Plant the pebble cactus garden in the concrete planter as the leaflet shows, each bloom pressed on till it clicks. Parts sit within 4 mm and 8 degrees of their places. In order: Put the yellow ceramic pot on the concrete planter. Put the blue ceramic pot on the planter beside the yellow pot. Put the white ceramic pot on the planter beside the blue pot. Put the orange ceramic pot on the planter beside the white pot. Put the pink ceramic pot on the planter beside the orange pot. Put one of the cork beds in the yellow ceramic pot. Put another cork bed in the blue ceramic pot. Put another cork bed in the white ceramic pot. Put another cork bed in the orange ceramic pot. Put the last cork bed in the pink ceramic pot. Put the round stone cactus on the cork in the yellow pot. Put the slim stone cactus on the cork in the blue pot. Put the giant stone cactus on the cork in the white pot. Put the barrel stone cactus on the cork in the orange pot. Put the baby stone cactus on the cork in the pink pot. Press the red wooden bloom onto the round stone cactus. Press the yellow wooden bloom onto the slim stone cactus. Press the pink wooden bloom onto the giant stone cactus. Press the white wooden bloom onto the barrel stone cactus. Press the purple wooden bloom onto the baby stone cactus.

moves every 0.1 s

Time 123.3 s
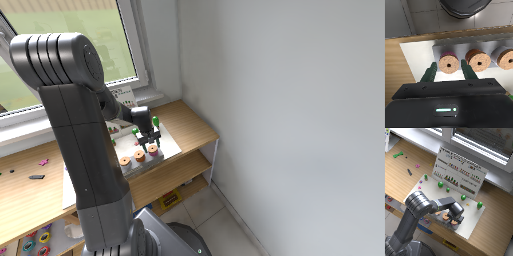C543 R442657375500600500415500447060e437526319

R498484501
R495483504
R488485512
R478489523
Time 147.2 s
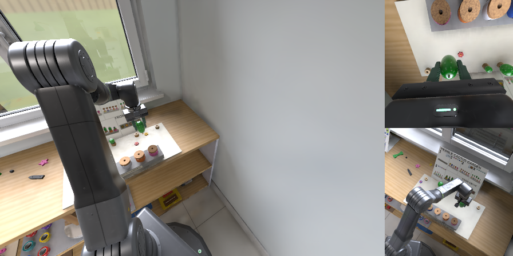C543 R423640396500600500415500447040e431529322

R485494450
R485494450
R485495450
R485497450
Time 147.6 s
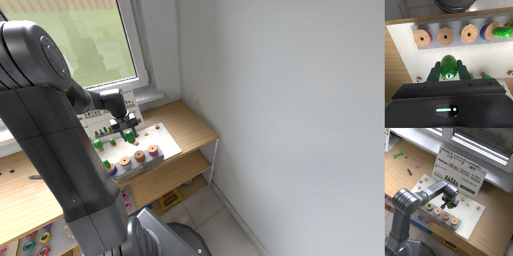C543 R416638374500600500415500447040e430520307

R485499451
R487502456
R489506465
R493508478
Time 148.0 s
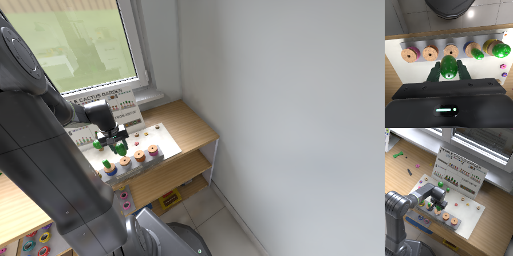C543 R411640358500600500415500447040e430516296

R497507489
R499504496
hold
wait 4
R501500500
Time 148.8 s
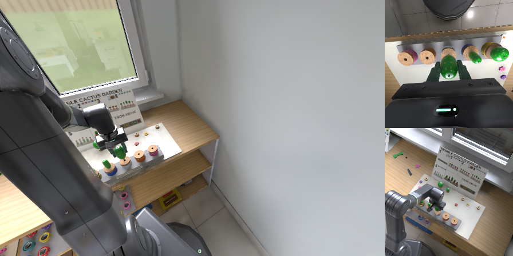C543 R410642356500600500415500447040e429516296

hold
hold
hold
R500500499
R500501499
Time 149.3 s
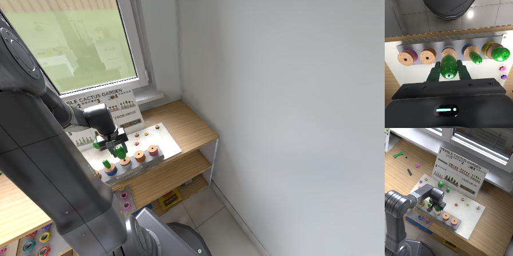C543 R410643356500600500415500447040e429516296

R500503499
R500504499
R500505499
R500505499
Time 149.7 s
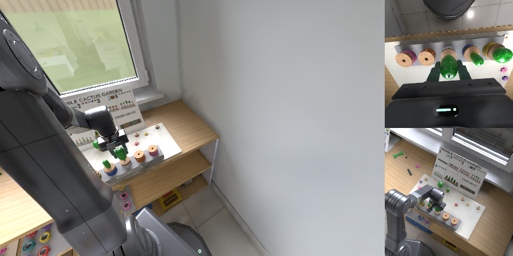C543 R410645356500600500415500447040e428517297

R500504499
R500504499
R500504500
R500504500
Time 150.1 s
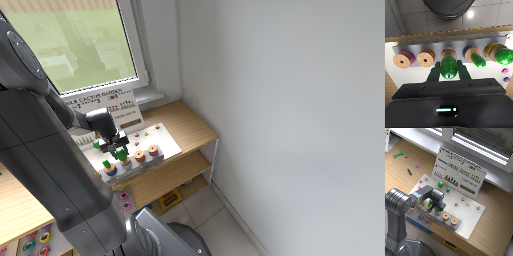C543 R410647356500600500415500447040e427518299

R500504499
hold
R500500499
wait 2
R501501499500500500515
R501501499500500500511
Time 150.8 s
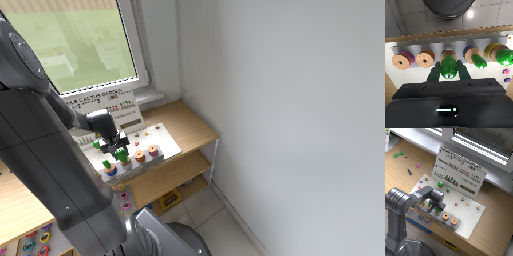C543 R410649356500600500415500447040e426518300

hold
hold
R500495500
R500487499
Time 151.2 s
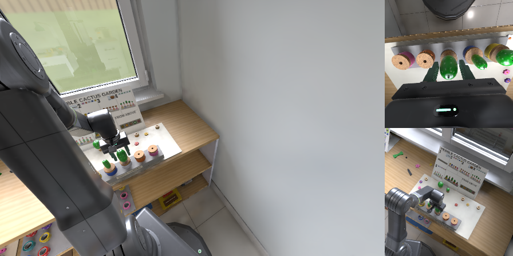C543 R410648356500600500415500447051e427518300

R500479499
R500472499
R498471500
R495474502
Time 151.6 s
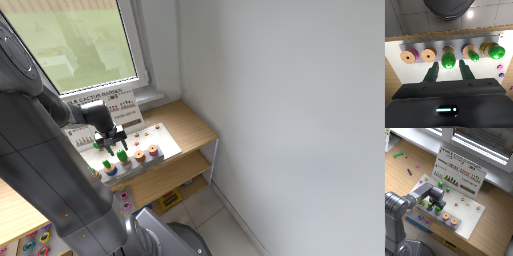C543 R410637356500600500415500447051e431515293

R486482509
R472490517
R462498523
R457503525
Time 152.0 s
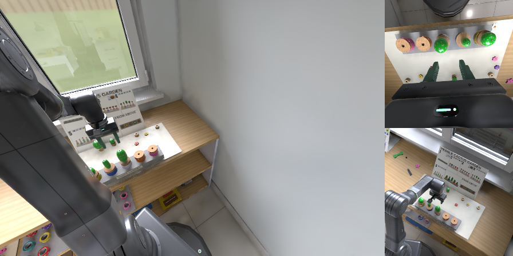C543 R401632362500600500415500447051e426517296

R456507526500500500511
R455510526
R456511526
R456512526
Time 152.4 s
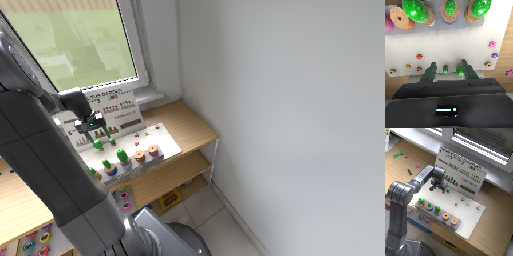C543 R379636375500600500415500447062e414525307

R458513525
R460515523
R468517519
R478519513
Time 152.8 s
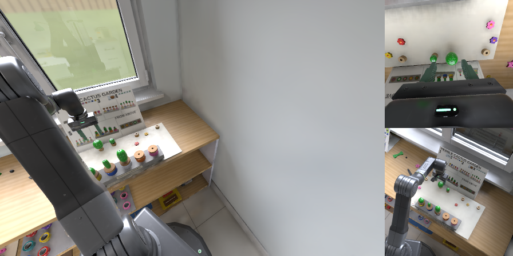C543 R362643385500600499415500447062e402537317

R489518506
R496515501
R500509500
hold
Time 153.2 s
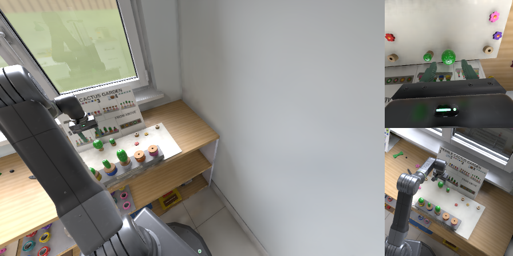C543 R359650387500600500415500447062e398541320

hold
hold
hold
R500505499
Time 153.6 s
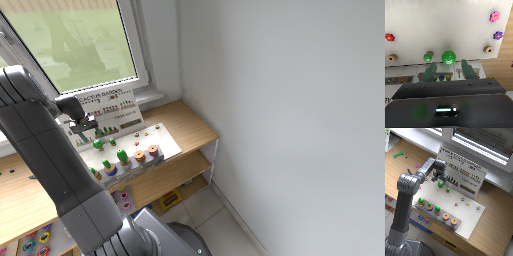C543 R359650387500600500415500447062e398541320

R500512499
R501520499
R501523499
R501522499
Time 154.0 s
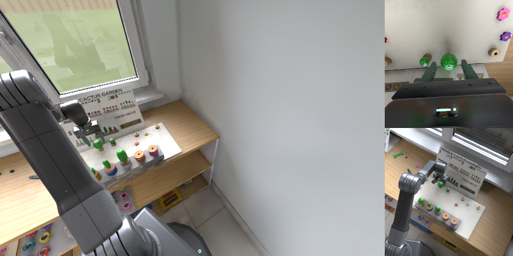C543 R359660387500600500415500447062e396544323

R500517499
R500511499
R501506499
R501502499
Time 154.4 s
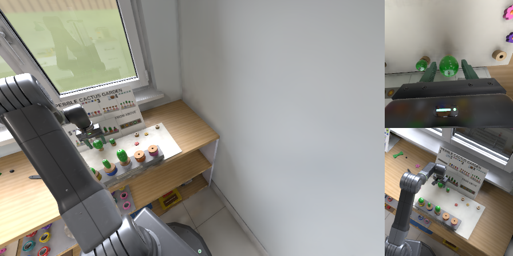C543 R359664387500600500415500447062e394547324

hold
R500499499
R500499499500500500476
hold
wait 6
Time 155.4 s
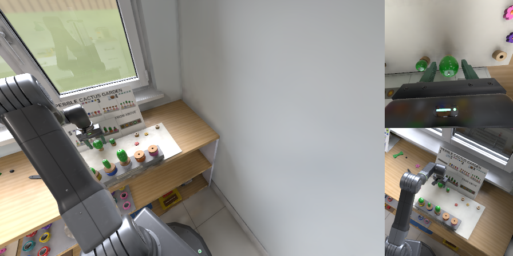C543 R359664387500600500415500447062e394547324

hold
hold
hold
hold
R500491499500500500490
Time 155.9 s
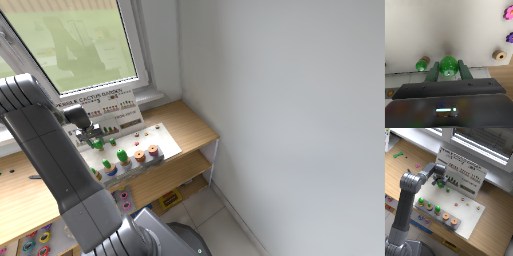C543 R359664387500600500415500447046e394547324

R500482499
R502474499
R506471497
R517469494
